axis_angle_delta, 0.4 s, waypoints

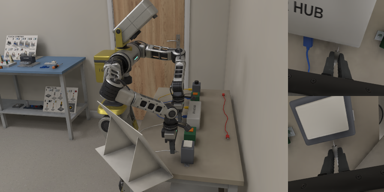R 382 -410 44, 7 0 -100, -1 -100 -1, 10. L 383 -82 44, 7 0 -100, 0 -100 0, 10. Base. Camera 529 -1581 806, -22 90 -37, 98 22 -4

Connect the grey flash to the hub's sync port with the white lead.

right position: 1.4 -0.2 -0.1; rotation: -0.14 0.00 -0.99 0.7; gripper: 0.0
left position: 1.6 0.3 0.0; gripper: 0.0
base: 0.0 0.0 0.0
